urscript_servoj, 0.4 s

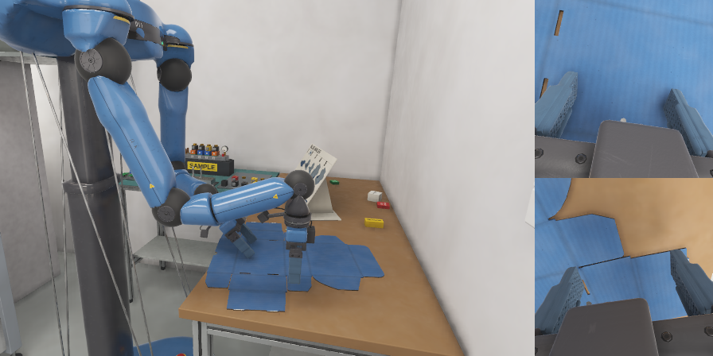R joints -4 17 92 0 -109 4, 530 -185 72, 0 0 -100, 0 -100 0, 94. L joints -51 -16 110 -34 -70 59, 387 25 21, 66 4 -75, 5 -100 0, 94. Torso joints 751. Base. Camera 513 -943 507, -8 96 -25, 100 9 3
servoj([-0.0684, 0.2882, 1.6138, -0.0018, -1.9001, 0.0678]) # right
rq_move(0) # right
servoj([-0.8905, -0.2780, 1.9151, -0.5996, -1.2300, 1.0307]) # left
rq_move(0) # left
set_torso([0.751])
set_base([0.000, 0.000, 0.0000])

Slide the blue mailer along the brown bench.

servoj([-0.0683, 0.2891, 1.6134, -0.0018, -1.9008, 0.0677]) # right
servoj([-0.8939, -0.2825, 1.9129, -0.5836, -1.2378, 1.0317]) # left
